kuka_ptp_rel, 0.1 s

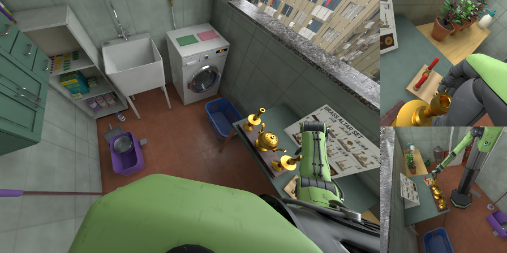R joints 19 36 63 -101 112, 401 -549 298, 1 0 -100, -64 -77 -1, 40, tips 13 20 124, 24 75 126, 6 76 126, -10 42 61. Torso joints 941. Base. Camera 114 12 978, 47 9 -88, 18 -98 0

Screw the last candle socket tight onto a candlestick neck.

GRIP(38.9)
SET_index({index_x 0.2, index_y -0.4, index_z 1.0})
